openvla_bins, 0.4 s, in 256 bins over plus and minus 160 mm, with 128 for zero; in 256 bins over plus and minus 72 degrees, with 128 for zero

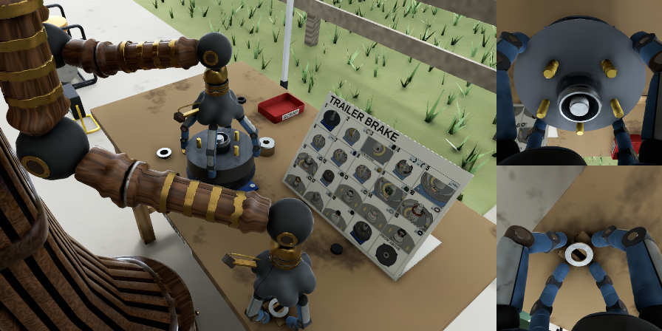R 68 309 821, -1 75 66, 81 -38 45, 58, tips 0 -39 179, 39 0 179, 0 38 179, -39 0 179. L -77 -50 1039, 0 75 66, -99 -11 12, 182, tips 0 102 180, 100 0 180, 0 -99 179, -100 1 179. Base. Camera 797, 0 -75 -66

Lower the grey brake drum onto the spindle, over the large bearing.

128 128 128 128 128 128 75 128 128 128 128 128 128 128 128 128 128 128 128 128 134 133 128 128 128 218 128 128 128 128 128 128 128 128 128 128 128 128 128 128 128
